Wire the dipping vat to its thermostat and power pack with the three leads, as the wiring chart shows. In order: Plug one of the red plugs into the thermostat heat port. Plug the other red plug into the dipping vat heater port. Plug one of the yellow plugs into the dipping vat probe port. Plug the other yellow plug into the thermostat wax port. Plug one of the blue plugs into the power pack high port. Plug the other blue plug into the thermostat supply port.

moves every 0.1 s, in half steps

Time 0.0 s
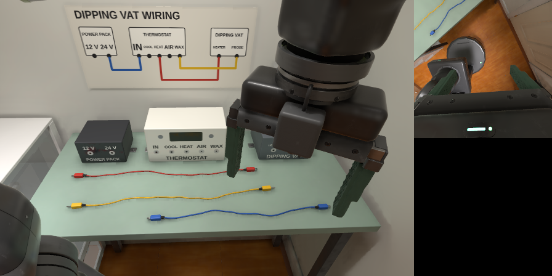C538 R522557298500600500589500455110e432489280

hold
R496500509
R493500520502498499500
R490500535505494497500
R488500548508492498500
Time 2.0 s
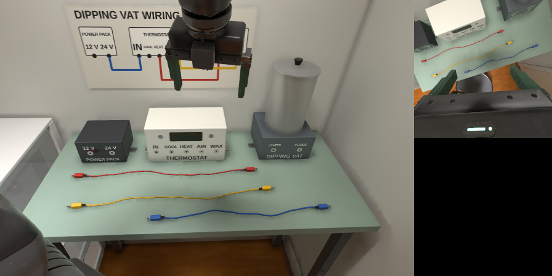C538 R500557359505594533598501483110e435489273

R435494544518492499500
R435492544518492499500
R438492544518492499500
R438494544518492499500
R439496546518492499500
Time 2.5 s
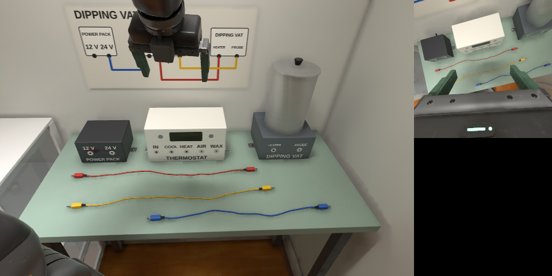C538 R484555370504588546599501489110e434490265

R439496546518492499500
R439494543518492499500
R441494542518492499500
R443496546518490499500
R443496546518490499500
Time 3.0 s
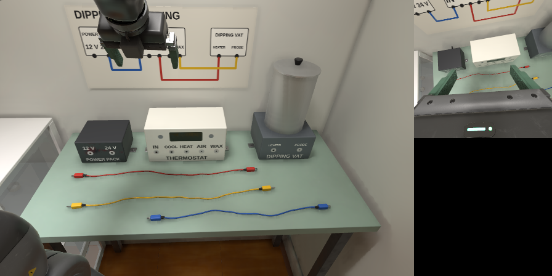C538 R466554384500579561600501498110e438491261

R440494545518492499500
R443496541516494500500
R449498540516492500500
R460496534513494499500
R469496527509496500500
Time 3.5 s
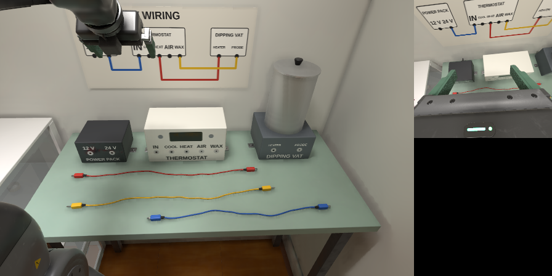C538 R452553395497570571600500504110e442490263

R481498515507496501500
hold
hold
R500498500
hold
R500504500
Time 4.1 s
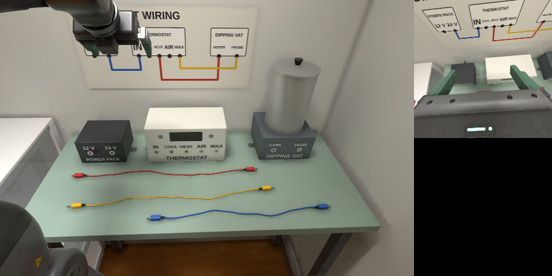C538 R451552396496568573600500506110e443490264

R500514500e500514500
R500526500e500528500
R500538500e500538500
R500546500e499540503
R500550500e499540503
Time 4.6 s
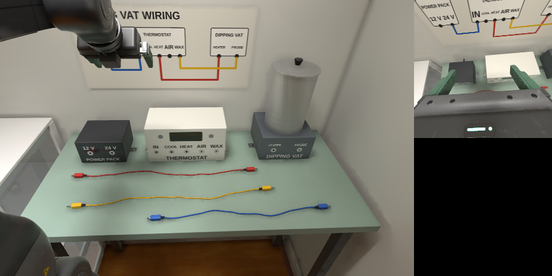C538 R451561396496568573600500506110e443497264

R500544500e501540502
R502540499e500540500
R502540499e500540500
R500538500e500540500
R500538500e500540500
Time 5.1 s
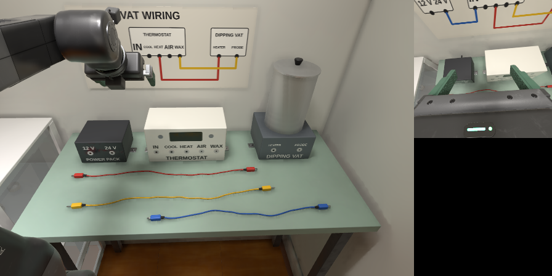C538 R451571396496568573600500506110e443508265

R500538500e500540500
R500540500e500540500
R500540500e500540500
R500540500e500540500
R500538500e500540500
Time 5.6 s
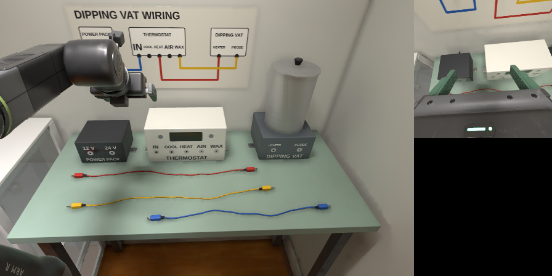C538 R451583396496568573600500506110e443519265

R500536500e500540500
R502530499e501540497
R502518499e501530497
hold
hold
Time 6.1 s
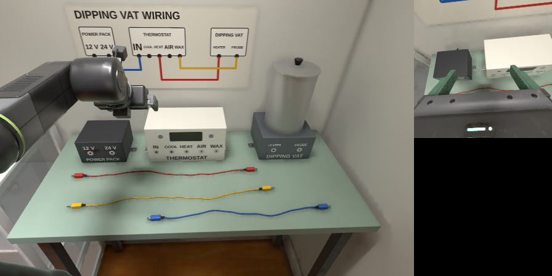C538 R451590396496568573600500506110e443528264

hold
hold
hold
R502510495496500500500
R505522488493500499500
R507532484490500499500
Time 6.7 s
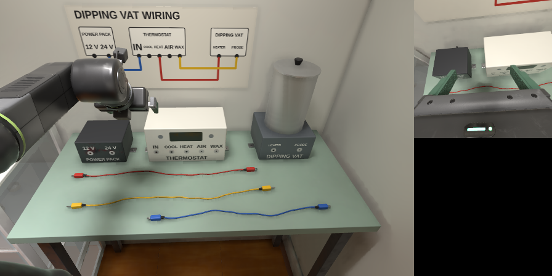C538 R451592395496570571600500506110e443527264

R511540478487500501500
R513550474484502500500
R516554471483502498500
R515554469483500498500
R515554469481500499500
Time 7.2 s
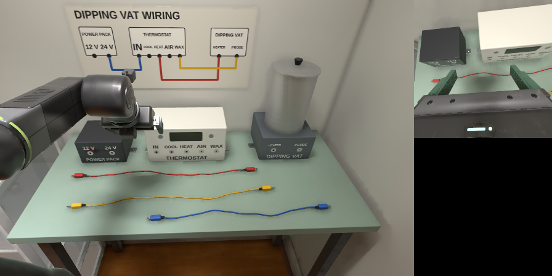C538 R455605388497579561600500505110e442527266

R514550472483500498500
R511546475486500499500
R507534480488500500500
R505526484491500500500
R502514492
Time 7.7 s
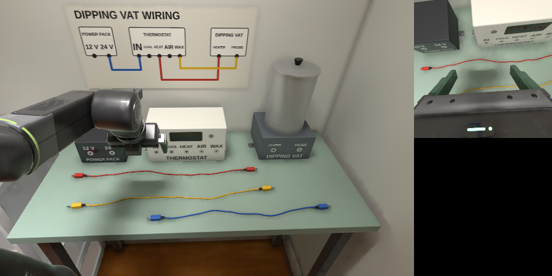C538 R457616381497586550600500505110e441527270

R501504497
hold
hold
R493500499499496498500
R487502501499488498493
R479504500499482498500
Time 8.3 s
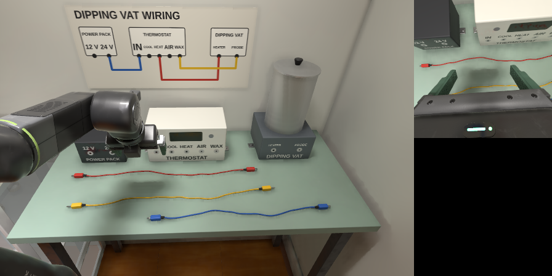C538 R456617381496587549600499509110e441526270

R473504501498478501486
R467502503498474501500
R465504504499470498480
R465506504499468498500
R464506505497470499494
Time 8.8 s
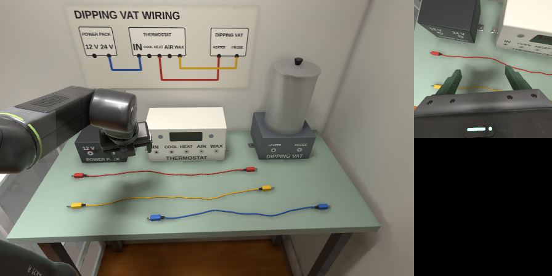C538 R447618382485588546594499534090e442526273

R465506504497470499500
R467504503499470498493
R469504502499470498500
R469504502497468499494
R469504502497468499500
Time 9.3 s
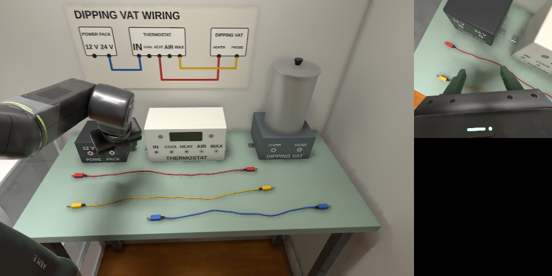C538 R438620383474589538580498560071e442526278

R469504502498470501494
R468506500497470499500
R468506500499470498494
R468504500499470498500
R469506502497470499493
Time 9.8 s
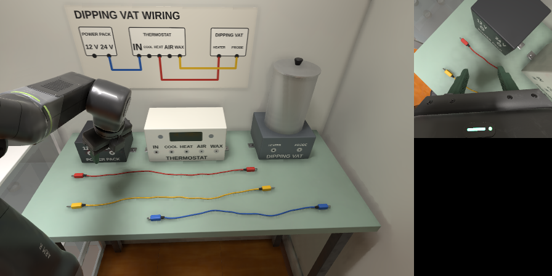C538 R429621383466590528560498580059e441526284

R469506502497470499500
R469506502498470501494
R469504499500468500500
R470502501499468498494
R469504499497470499500
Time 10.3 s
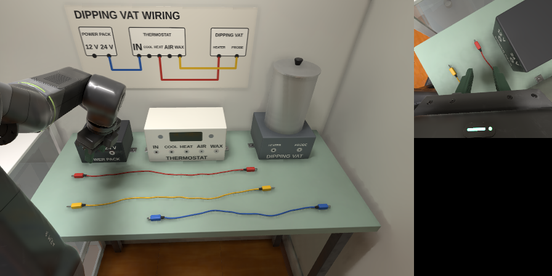C538 R421622383460590516536499593040e440526292

R468508500497470499500
R460526502500470500500
R450542505500470500497
R450546505500472500500
R458540503500476500500
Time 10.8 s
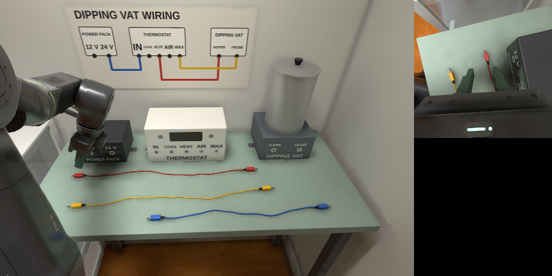C538 R408631384458591502506500600037e437528304

R468532500500482500500
R479522500501486502500
R488510500
R497502499500498500503
hold
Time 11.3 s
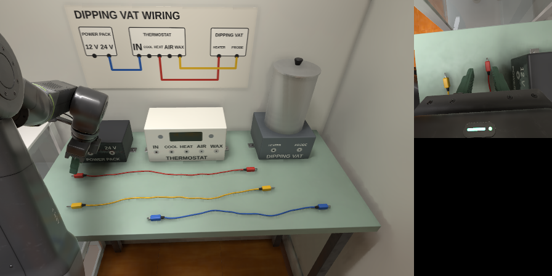C538 R403636385458591498495500600037e434529309

hold
R502498499500500500496
hold
hold
hold
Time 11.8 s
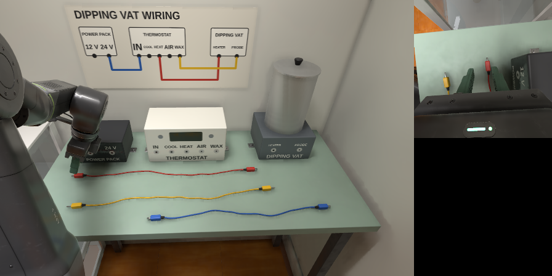C538 R403636385458591498495500600036e434529309

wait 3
R501498497
hold
hold
R502500499
R502500499500500500503
R500504500
R497508502501500502496
R494514506
